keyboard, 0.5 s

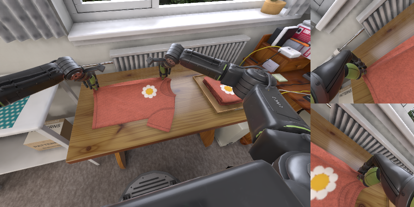R 41 451 561, -1 100 2, -22 -2 97, 0, tips 15 32 124, 21 47 125, 5 48 126, -12 47 122, -28 49 109. L -318 450 468, -1 100 2, 24 2 -97, 0, tips 15 -39 125, 22 -52 126, 3 -48 125, -12 -47 122, -28 -49 109. Base. Head -14 52. Camera 507, 0 79 62, 100 0 0

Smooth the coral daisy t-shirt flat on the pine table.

R> a5 f11 w19 L> a4 f12 w19
